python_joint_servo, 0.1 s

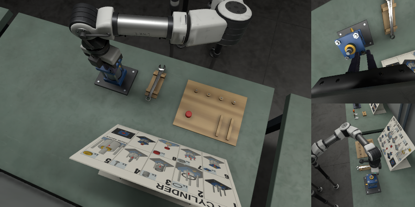R joints -27 103 81 96 76 97 117, 715 -198 148, -1 0 -100, 13 99 0, 20. Torso joints 605. Base. Camera 970 97 747, -29 -16 -94, -35 94 -5
arm.servo_j([-0.470, 1.792, 1.420, 1.678, 1.328, 1.695, 2.034])
arm.gripper.move(0.020)
torso.move(0.605)
base.move(0.000, 0.000, 0.000)

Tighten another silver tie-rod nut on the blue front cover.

arm.servo_j([-0.465, 1.821, 1.398, 1.657, 1.299, 1.717, 1.987])
